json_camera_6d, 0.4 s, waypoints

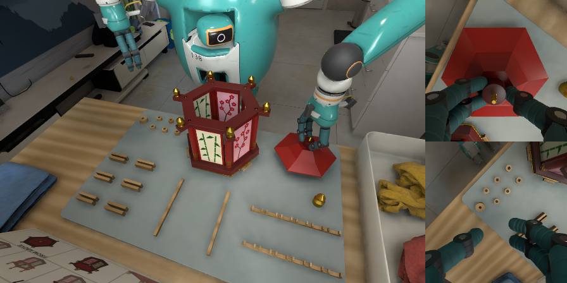R -232 -229 622, 8 69 72, 50 60 -63, 30, tips 0 -24 145, 12 23 146, -12 23 147. L 269 -1 603, 6 67 74, 19 72 -66, 18, tips 0 18 145, 12 -18 147, -12 -17 146. Base. Camera 1340, -7 -67 -74
{"right": {"position": [-0.232, -0.229, 0.622], "rotation": [0.863, -0.405, 0.301, 0.499, 0.597, -0.629], "gripper": 0.030, "thumb": [0.000, -0.024, 0.145], "index": [0.012, 0.023, 0.146], "middle": [-0.012, 0.023, 0.147]}, "left": {"position": [0.269, -0.001, 0.603], "rotation": [0.980, -0.182, 0.077, 0.186, 0.723, -0.665], "gripper": 0.018, "thumb": [0.000, 0.018, 0.145], "index": [0.012, -0.018, 0.147], "middle": [-0.012, -0.017, 0.146]}, "base": [0.000, 0.000, 0.000]}

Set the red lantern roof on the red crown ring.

{"right": {"position": [-0.232, -0.229, 0.622], "rotation": [0.863, -0.405, 0.301, 0.499, 0.597, -0.629], "gripper": 0.030, "thumb": [0.000, -0.023, 0.145], "index": [0.012, 0.023, 0.146], "middle": [-0.012, 0.024, 0.147]}, "left": {"position": [0.280, -0.036, 0.550], "rotation": [0.980, -0.182, 0.077, 0.186, 0.723, -0.665], "gripper": 0.003, "thumb": [0.000, -0.003, 0.136], "index": [0.012, -0.001, 0.140], "middle": [-0.012, -0.002, 0.140]}, "base": [0.000, 0.000, 0.000]}
